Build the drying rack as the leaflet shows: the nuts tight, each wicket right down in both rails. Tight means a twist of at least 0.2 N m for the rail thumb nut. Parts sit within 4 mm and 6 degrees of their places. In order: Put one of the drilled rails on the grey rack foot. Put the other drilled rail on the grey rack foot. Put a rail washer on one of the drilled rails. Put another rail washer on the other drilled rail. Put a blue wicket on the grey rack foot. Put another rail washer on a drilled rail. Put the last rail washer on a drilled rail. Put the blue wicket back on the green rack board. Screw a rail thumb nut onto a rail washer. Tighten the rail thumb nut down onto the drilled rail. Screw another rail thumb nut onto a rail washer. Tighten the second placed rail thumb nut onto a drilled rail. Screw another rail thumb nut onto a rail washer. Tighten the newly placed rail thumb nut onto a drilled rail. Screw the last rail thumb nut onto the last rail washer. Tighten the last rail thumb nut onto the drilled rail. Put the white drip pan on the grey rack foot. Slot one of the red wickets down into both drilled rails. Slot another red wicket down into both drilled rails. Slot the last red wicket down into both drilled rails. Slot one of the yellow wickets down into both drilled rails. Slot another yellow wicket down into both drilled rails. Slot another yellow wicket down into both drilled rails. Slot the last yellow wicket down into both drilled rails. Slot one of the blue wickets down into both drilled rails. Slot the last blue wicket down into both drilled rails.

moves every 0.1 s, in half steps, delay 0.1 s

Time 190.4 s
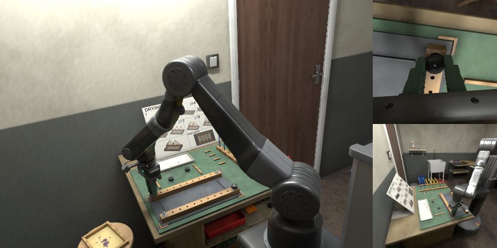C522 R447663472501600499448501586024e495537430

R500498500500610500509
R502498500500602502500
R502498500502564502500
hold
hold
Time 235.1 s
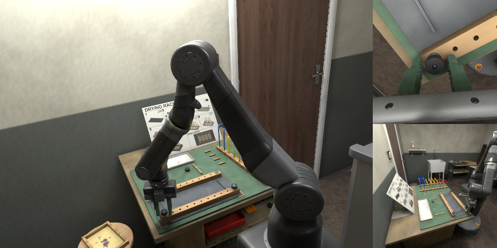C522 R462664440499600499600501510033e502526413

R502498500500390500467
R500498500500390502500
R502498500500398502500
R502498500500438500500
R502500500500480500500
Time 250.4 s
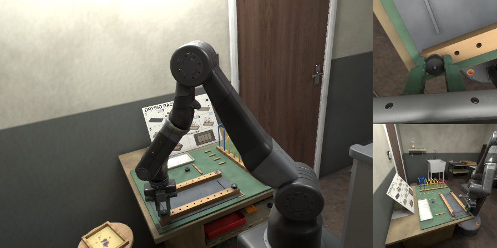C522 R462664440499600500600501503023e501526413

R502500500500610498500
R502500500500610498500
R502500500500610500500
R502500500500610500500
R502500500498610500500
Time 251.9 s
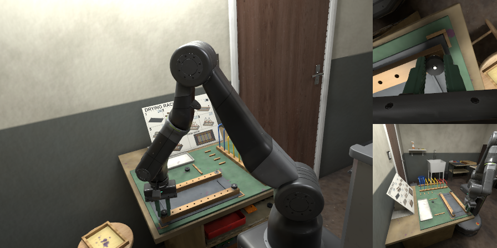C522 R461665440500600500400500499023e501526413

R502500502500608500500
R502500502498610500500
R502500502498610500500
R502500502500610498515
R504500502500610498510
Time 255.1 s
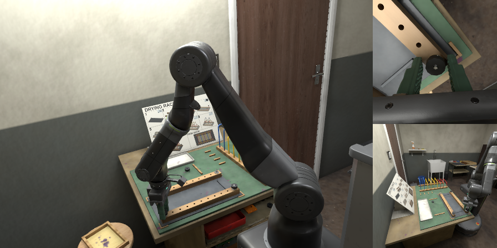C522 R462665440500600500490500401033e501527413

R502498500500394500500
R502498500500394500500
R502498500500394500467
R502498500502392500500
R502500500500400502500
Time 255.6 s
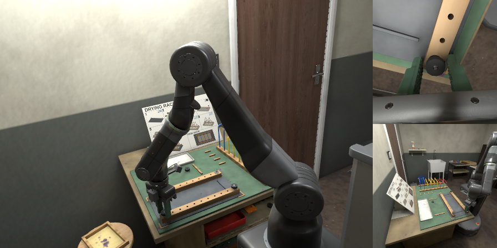C522 R462665440500600500573500432033e501527413

R500500500500440502500
R502500500500480500500
hold
hold
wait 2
R502500498500538500500
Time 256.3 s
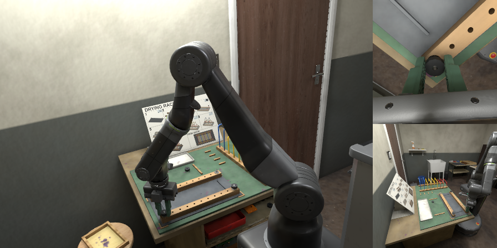C522 R462665440500600500596500473024e501527413

R502500498500576500500
R502500500500590500500
R500500500500592500500
R500500500500590500500
R500500500500590500500
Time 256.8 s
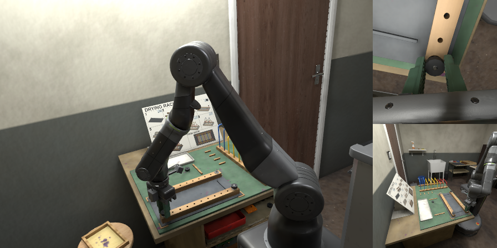C522 R462665440500600500561500421024e501526413

R500500500500590500500
R500500502500590500500
R500500502500590500500
R500500502500590500500
R500500502500590500500
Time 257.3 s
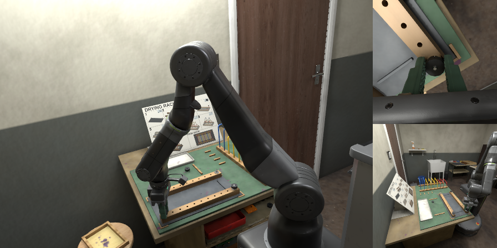C522 R462665439500600500480500402024e501526413

R500500502500590500500
R500500502500590500500
R500500504500590500500
R500500504500590500500
R500498504500590500500
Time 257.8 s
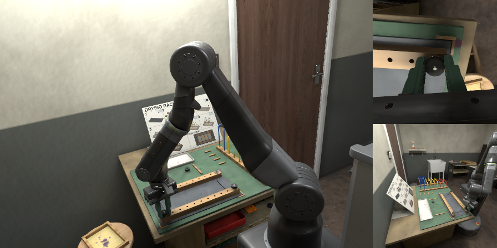C522 R462665439500600500412500452024e501527413

R500498504500590500500
R502498504502590500500
R502498504502590500500
R502498502500590500500
R502498500500592500500
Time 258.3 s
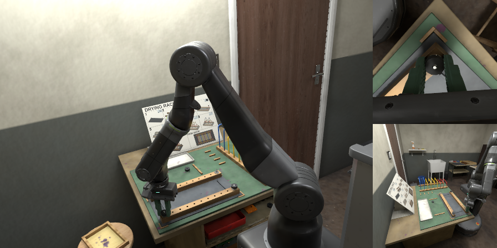C522 R461665440500600500406500535023e501526413

R502498500500588500500
R502498500500566500500
R500498500500542500500
R502498500500494500500
hold
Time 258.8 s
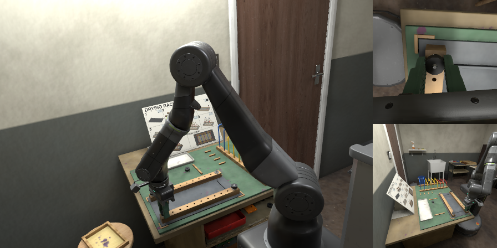C522 R462665440500600499446501584023e501527413

hold
hold
hold
R502498500500512500500
R502498500500524500500
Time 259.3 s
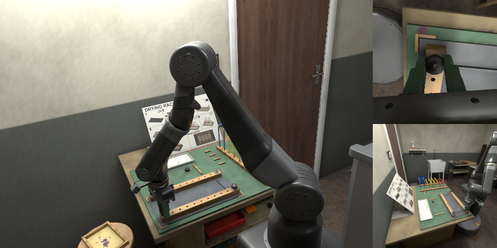C522 R462665440500600499443501582023e501526413

R502498500500530500500
R502498500500532500500
R502498500500524500500
R502498500500516500500
R502498500500514500500
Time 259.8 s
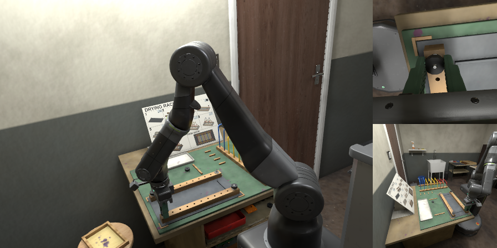C522 R462665440500600499461501592023e501526413

R502498500500500500500
hold
hold
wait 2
R502498500500498500514
R502498500500498500512
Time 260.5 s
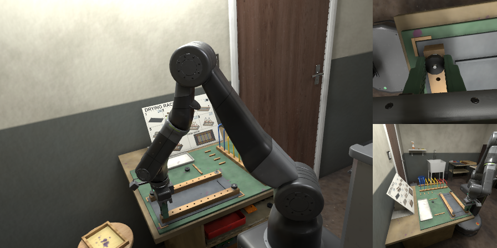C522 R462665440500600499463501593023e501527413

hold
hold
hold
hold
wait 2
R502470500
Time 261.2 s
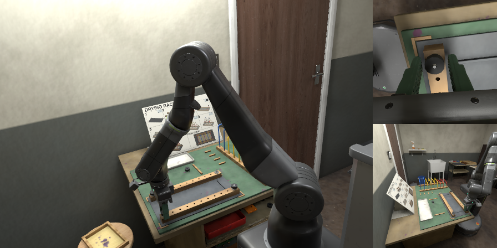C522 R462665440501600499462501593035e501526413

R504440506500498500500
R508414527500486502500
R515406551500472500500
R522426582500456500500
R527454606500442500505
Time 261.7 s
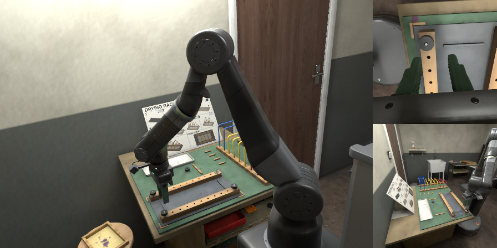C522 R463648446500600499452501588035e514519412

R530480618500436500500
R530494620502434500500
R530500622502434500497
R530500622502434498500
R530500622502434500500
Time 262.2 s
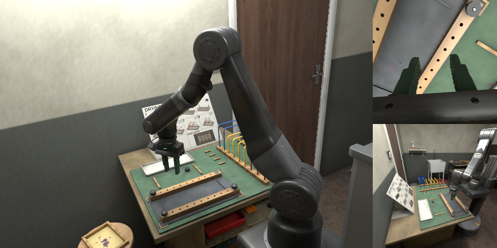C522 R470642478500600499411500546040e517521427

R532502620500434500500
R532508620500434500500
R530518618502434500500
R527546602502444500500
R523570580502456500500
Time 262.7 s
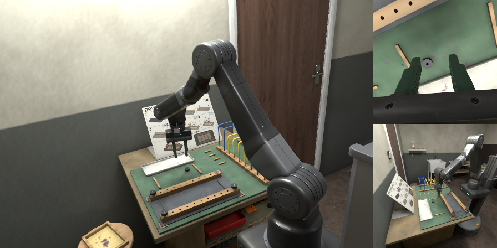C522 R478644512500600499401500484037e516531447

R513572547502472500500
R505558516
R502530502502498500500
R502508498
hold
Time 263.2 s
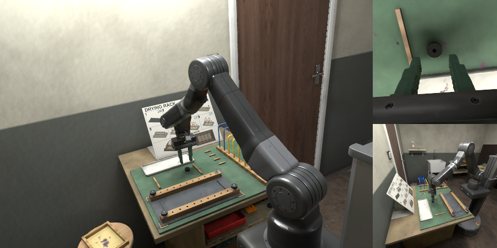C522 R481660524500600499407500462037e512542459

hold
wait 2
R500498498
R500498496
hold
hold
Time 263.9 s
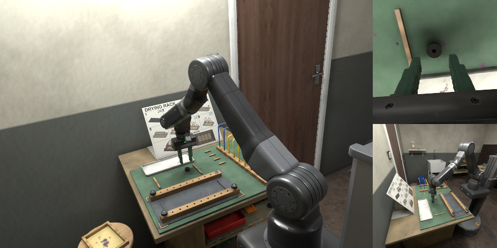C522 R481660523500600500407500463037e512542459

hold
R502520498
R502542498
R502548498
R502540498
R502526498
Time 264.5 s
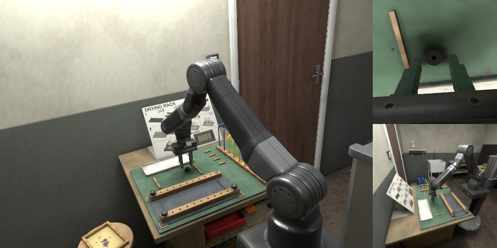C522 R481667523500600500407500463037e510545461

R502512498
R502504498
R502500498
hold
R502498500500500500463
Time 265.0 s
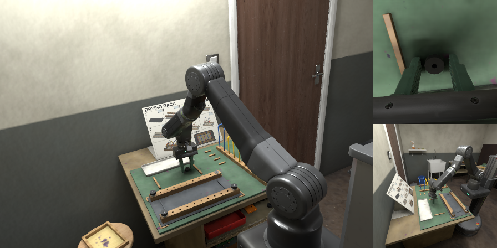C522 R482671523500600500407500463037e509547463

hold
R500498498
R500498498
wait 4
R504480496502492500500
R509464493502478500500
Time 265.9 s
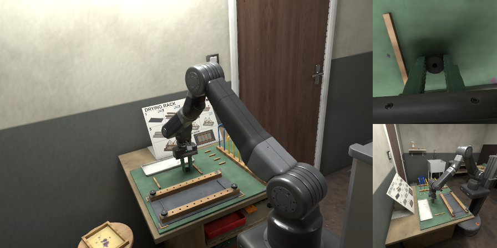C522 R482671523500600500407500463023e509547463

R519464487500452500500
R531474482498426500500
R537478481500412500500
R540480477500404500500
R540482477500400500500
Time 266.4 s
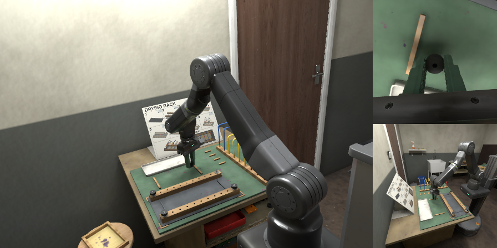C522 R488663519500600500439500421023e514540458

R540482477500400500500
R540484477500400498500
R540484479500400498500
R538484479500402500500
R538486477500402500500
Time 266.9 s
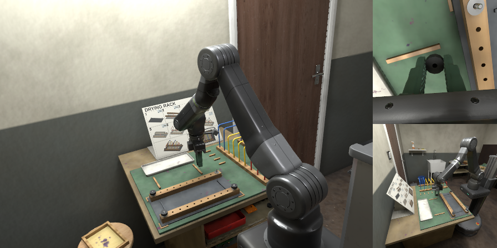C522 R499659513500600500531500405023e521533454

R540488475500400500500
R540490477500400500500
R540490477500400500500
R538490477500402500500
R536492478500408500500
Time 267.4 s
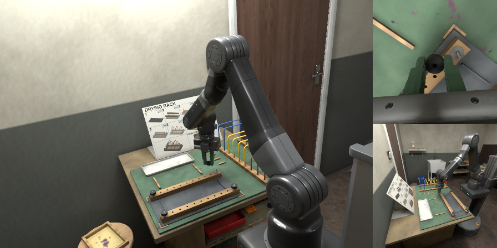C522 R509656507500600500595500470023e527527450

R531498482500420498500
R523510488500444500500
R513518491500468500500
R506514494500484500500
hold
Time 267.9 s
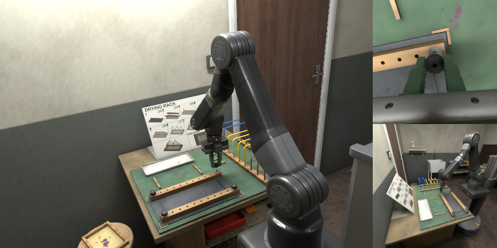C522 R517658503500600500595500532023e530525448

R500500498
hold
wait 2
R500500500
R500502500
R500504500502502500500
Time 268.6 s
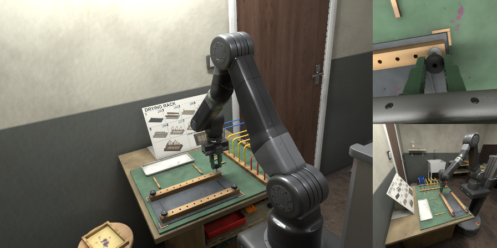C522 R516659503500600500594500535023e530526449

R502504500
R502506498
R502508498
R500508500
R500510500
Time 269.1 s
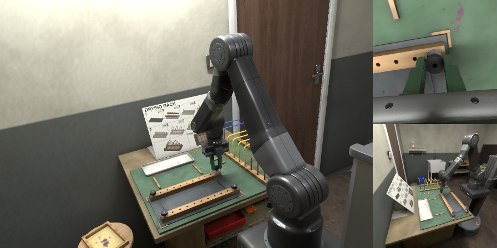C522 R517660503500600501594500534023e529526450

R500512500
R500510500
R502506500
hold
R500498498500500500500
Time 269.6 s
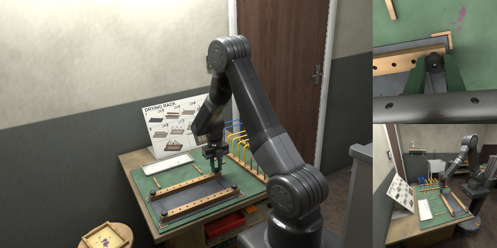C522 R517663503500600500594500534023e528528452

R500498500
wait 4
R502498502502546500500
R502498502502592500500
R502498502500608500500
R502498502502610500500
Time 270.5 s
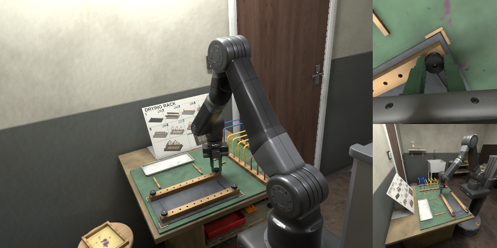C522 R517663503500600500600500500023e528528452

R502498502502612500500
R502498502500612500500
R504498500500610500500
R504498500502610500500
R504498500500612500500
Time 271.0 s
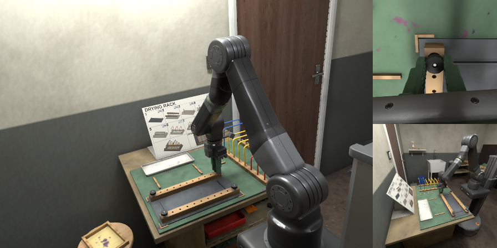C522 R516663503500600500541500409023e528528452

R504498500500612500500
R504498500500610500500
R504498498500610500500
R504498498500612500500
R504498498500612500500
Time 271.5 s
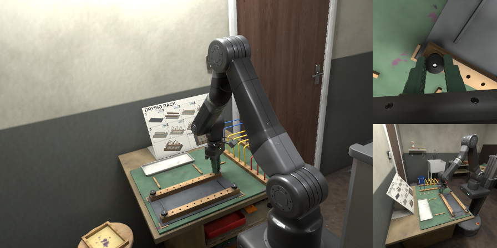C522 R516663503500600500441500420023e528528452

R504498498500610500500
R502498496500610500500
R502498496498612500500
R502498496498612500500
R502498496500610500500
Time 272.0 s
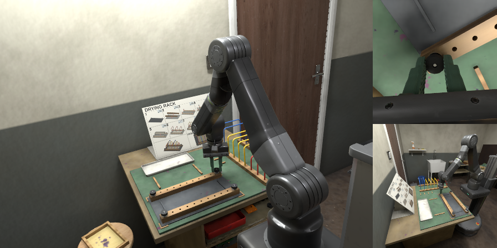C522 R516663503500600500401500512023e528528452

R500500498500610500500
R500500498500610500500
R500500498500610500500
R500500498500610502500
R500500498500610502500
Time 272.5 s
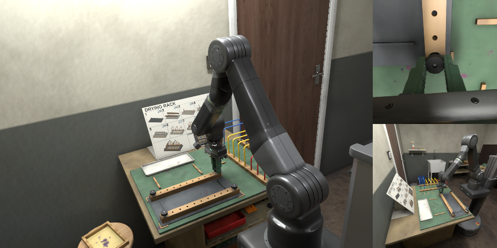C522 R516663504500600500462500592023e528528452

R500498498500608500500
R500498500500608500514
R500498500500610502510
R498498500502602500500
R498498500500564500500
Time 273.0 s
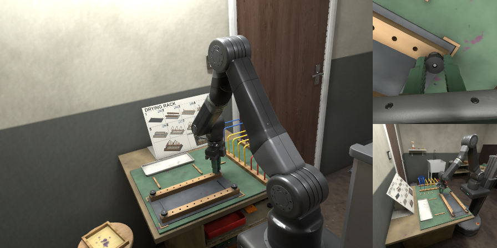C522 R517663503500600500561500580023e528528452

hold
hold
hold
R502498498502500500500
hold
hold
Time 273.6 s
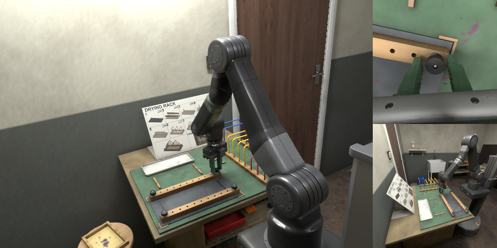C522 R516663504500600500574500567033e528528452

hold
R500500498500452500500
R500500498500406500500
R502498498500392500500
R502498498500392500500
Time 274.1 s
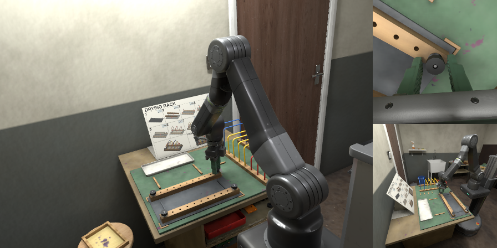C522 R516663504499600500537500593033e528528452

R502500498500390500500
R502500498500390500500
R502498498500390498500
R502498498500390498500
R500500498500392500500
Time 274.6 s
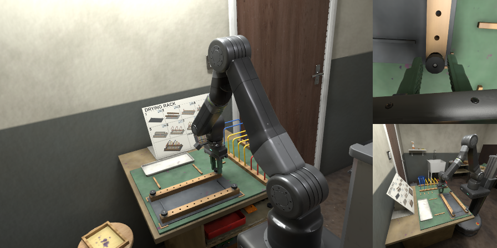C522 R516663504500600500437500578033e528528452

R500500500500392500500
R502498500500390500500
R502498498500390500500
R500498498500390500500
R500498498500390500500
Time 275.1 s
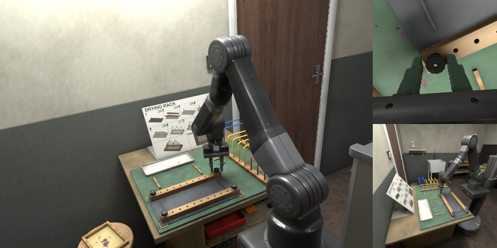C522 R516663503500600500401500484033e528528452

R500500500500392500500
R502500500500392500500
R502500498500390500500
R500498498502390500500
R500498498502390500500
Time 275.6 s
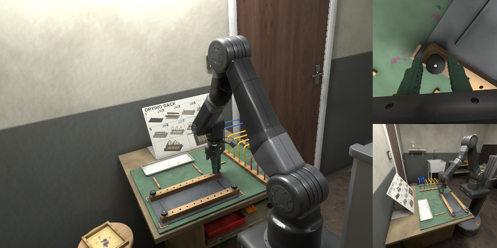C522 R516663503500600500465500406033e528528452

R502498498500390500500
R502498498500390500500
R500498498500392500500
R500500498502392500500
R500500500502390500500
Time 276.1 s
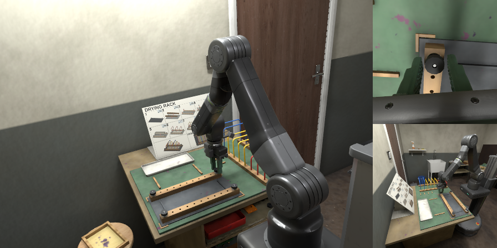C522 R516663503500600500564500423033e528528452

R502498498500390500500
R500498498500390500467
R500498498500390500500
R500500500500398500500
R502500500500438500500
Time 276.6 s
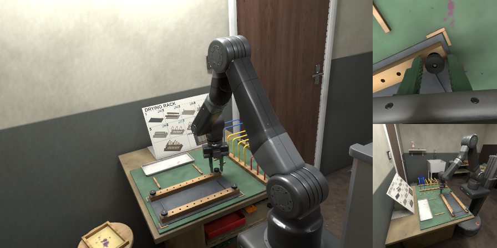C522 R517663503500600500599500517033e528528452

hold
R502498498502498500500
hold
R502498498500500500500
hold
hold
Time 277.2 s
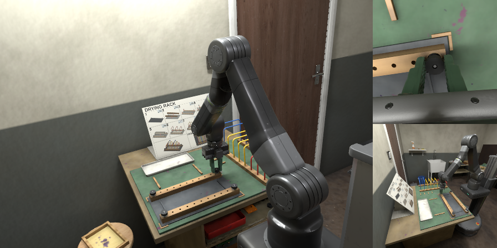C522 R517663504500600500594500534025e528528452

hold
R502498498500546500500
R502498498500594500500
R502498498500608500500
R502498498500608500500
R502498498500610500500
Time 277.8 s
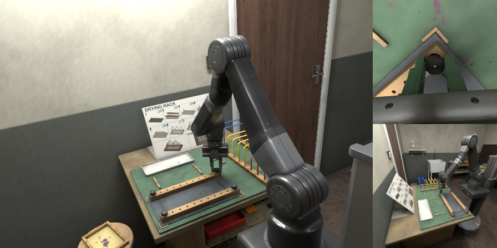C522 R517663503500600500595500469025e528528452

R502498498500610500500
R500498498500610500500
R500498498500610500500
R500498500500610500500
R500498500500610500500
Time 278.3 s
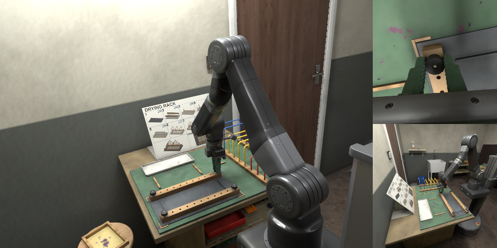C522 R516663503500600500520500402025e528528452

R500498500500610500500
R500498500500608500500
R500498500500608500500
R500498500502610500500
R500498500502610500500
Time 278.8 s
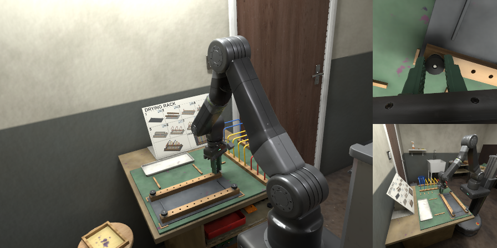C522 R516664503501600500432500426025e528528452

R502498500500610500500
R502498500500610500500
R502498500502610500500
R502498500502610500500
R502498500500608500500
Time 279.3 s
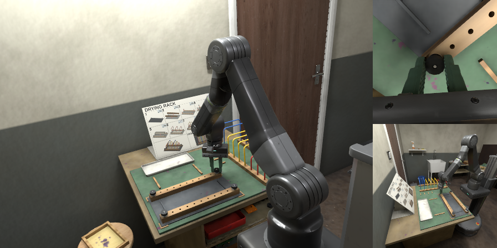C522 R516664503500600500406500533025e528528452

R502498500500608500500
R502498500502610500500
R502498500502610500500
R504498500500610500500
R504498500500610500500
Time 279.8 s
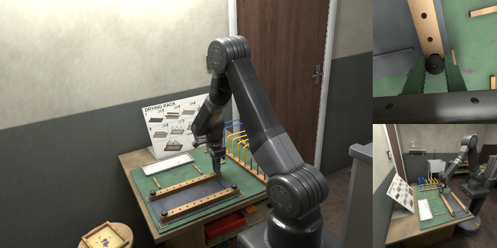C522 R516664504500600499482500598025e528528452

R504498500500610500515
R502498498500610500508
R502498498500602498500
R502498498500562498500
R502498498500520500500
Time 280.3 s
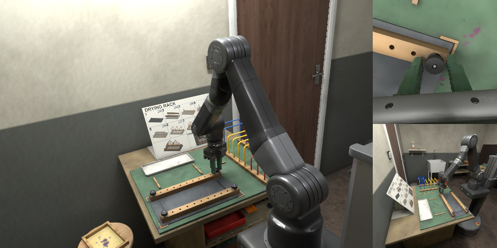C522 R517664504500600500572500570040e528528452

hold
R500500498500500500500
hold
hold
hold
hold
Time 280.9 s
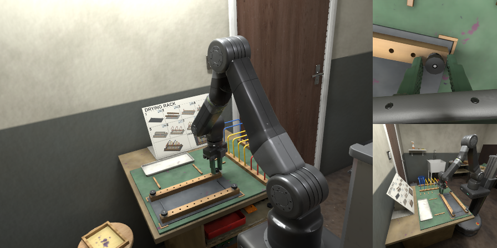C522 R517664503500600500574500567033e528528452

R502498498500454500500
R502498498500406500500
R502498500500392500500
R500500500500390500500
R500500498500390500500
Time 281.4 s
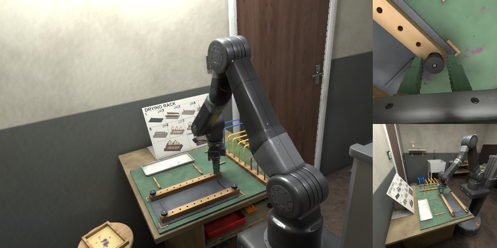C522 R517664504500600500527500596033e528528452

R500498498500390500500
R502498498500390500500
R502498498500392500500
R500498498500392500500
R500500500500390500500
